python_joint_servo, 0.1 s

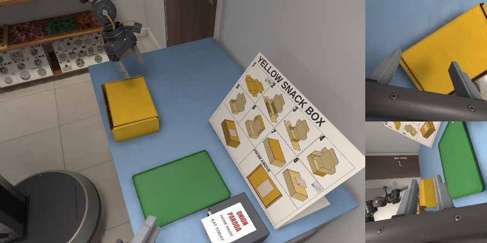R joints 75 84 -109 92 15 38 -30, 535 -470 942, 64 73 -23, 6 -34 -94, 26. L joints 115 15 -123 97 -45 8 -49, 599 76 958, 25 -24 -94, -69 -72 0, 80. Torso joints 690. Base. Camera 543 -664 1528, 20 61 -77, 95 -31 0
right.servo_j([1.310, 1.464, -1.904, 1.612, 0.253, 0.672, -0.528])
right.gripper.move(0.026)
left.servo_j([2.001, 0.267, -2.142, 1.695, -0.790, 0.133, -0.863])
left.gripper.move(0.080)
torso.move(0.690)
base.move(0.000, 0.000, 0.000)

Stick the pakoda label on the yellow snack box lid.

right.servo_j([1.224, 1.354, -1.921, 1.327, 0.536, 0.786, -0.188])
left.servo_j([2.001, 0.262, -2.142, 1.692, -0.793, 0.136, -0.860])
torso.move(0.691)
